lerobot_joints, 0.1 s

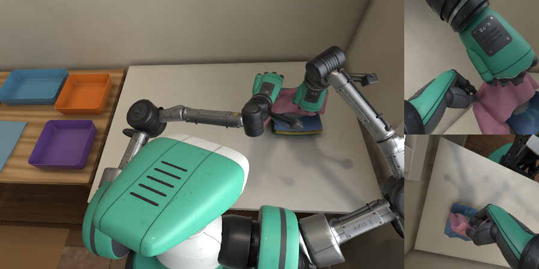R joints -21 122 76 102 105 -100 -128, 561 -289 1028, 80 -14 -58, -57 11 -81, 1, tips 17 42 123, 20 59 126, 4 57 125, -13 51 121, -28 53 109. L joints 120 1 -73 99 27 -93 74, 565 -173 1025, 59 -12 -80, -78 17 -60, 0, tips 16 -40 125, 21 -54 127, 2 -46 125, -12 -47 122, -28 -49 109. Torso joints 82. Base. Camera -11 -117 1642, 52 18 -84, 20 -98 -9
{"right_j1.pos": -21.2, "right_j2.pos": 121.6, "right_j3.pos": 75.7, "right_j4.pos": 101.6, "right_j5.pos": 105.5, "right_j6.pos": -100.4, "right_j7.pos": -127.9, "right_grip.pos": 1, "right_thumb_x.pos": 17.4, "right_thumb_y.pos": 42.1, "right_thumb_z.pos": 122.9, "right_index_x.pos": 20.2, "right_index_y.pos": 58.8, "right_index_z.pos": 126.1, "right_middle_x.pos": 4.0, "right_middle_y.pos": 57.0, "right_middle_z.pos": 125.4, "right_ring_x.pos": -12.9, "right_ring_y.pos": 50.7, "right_ring_z.pos": 121.2, "right_little_x.pos": -27.7, "right_little_y.pos": 52.6, "right_little_z.pos": 109.2, "left_j1.pos": 120.3, "left_j2.pos": 0.8, "left_j3.pos": -72.9, "left_j4.pos": 98.6, "left_j5.pos": 27.2, "left_j6.pos": -93.2, "left_j7.pos": 74.0, "left_grip.pos": 0, "left_thumb_x.pos": 15.6, "left_thumb_y.pos": -40.3, "left_thumb_z.pos": 125.2, "left_index_x.pos": 21.2, "left_index_y.pos": -54.3, "left_index_z.pos": 126.6, "left_middle_x.pos": 2.5, "left_middle_y.pos": -46.0, "left_middle_z.pos": 125.3, "left_ring_x.pos": -12.5, "left_ring_y.pos": -46.8, "left_ring_z.pos": 121.7, "left_little_x.pos": -28.0, "left_little_y.pos": -49.0, "left_little_z.pos": 108.7, "t1.pos": 81.6, "forward.pos": 0.0, "left.pos": 0.0, "turn_left.pos": 0.0}

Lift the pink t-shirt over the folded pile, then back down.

{"right_j1.pos": -21.0, "right_j2.pos": 123.8, "right_j3.pos": 78.5, "right_j4.pos": 99.0, "right_j5.pos": 106.9, "right_j6.pos": -102.9, "right_j7.pos": -128.7, "right_grip.pos": 0, "right_thumb_x.pos": 19.2, "right_thumb_y.pos": 66.4, "right_thumb_z.pos": 110.8, "right_index_x.pos": 19.7, "right_index_y.pos": 40.4, "right_index_z.pos": 118.7, "right_middle_x.pos": 4.9, "right_middle_y.pos": 48.6, "right_middle_z.pos": 121.3, "right_ring_x.pos": -12.9, "right_ring_y.pos": 50.5, "right_ring_z.pos": 121.2, "right_little_x.pos": -27.7, "right_little_y.pos": 52.5, "right_little_z.pos": 109.2, "left_j1.pos": 122.0, "left_j2.pos": 1.7, "left_j3.pos": -68.6, "left_j4.pos": 97.9, "left_j5.pos": 32.3, "left_j6.pos": -93.8, "left_j7.pos": 70.1, "left_grip.pos": 0, "left_thumb_x.pos": 19.4, "left_thumb_y.pos": -73.3, "left_thumb_z.pos": 108.9, "left_index_x.pos": 19.4, "left_index_y.pos": -33.9, "left_index_z.pos": 118.2, "left_middle_x.pos": 4.5, "left_middle_y.pos": -38.2, "left_middle_z.pos": 120.9, "left_ring_x.pos": -12.5, "left_ring_y.pos": -47.2, "left_ring_z.pos": 121.6, "left_little_x.pos": -27.9, "left_little_y.pos": -49.5, "left_little_z.pos": 109.2, "t1.pos": 81.3, "forward.pos": 0.0, "left.pos": -0.1, "turn_left.pos": 0.0}
